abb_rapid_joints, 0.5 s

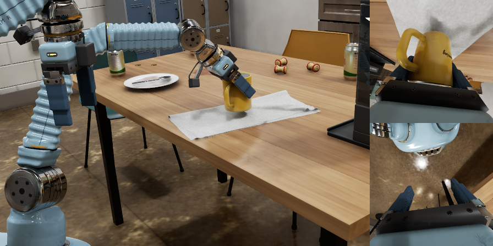R joints -60 18 -5 64 -11 114 51, 313 13 207, 0 0 -100, 0 100 0, 94. L joints -4 8 -28 80 -25 46 16, 548 543 81, 53 36 -77, -56 83 0, 86. Torso joints 238. Camera 680 -666 439, -23 91 -35, 97 21 -8
T_ROB_R: MoveAbsJ [-59.6,17.9,-5.2,64.4,-10.9,113.9,51.4], vmax, fine, tool0;
T_ROB_R: g_MoveTo 94.0;
T_ROB_L: MoveAbsJ [-4.3,7.6,-27.9,80.0,-24.8,46.3,15.6], vmax, fine, tool0;
T_ROB_L: g_MoveTo 85.6;
Set_torso [238.3];

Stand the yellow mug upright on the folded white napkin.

T_ROB_L: MoveAbsJ [-4.0,7.4,-28.3,83.7,-25.7,42.9,17.1], vmax, fine, tool0;
T_ROB_L: g_MoveTo 75.8;
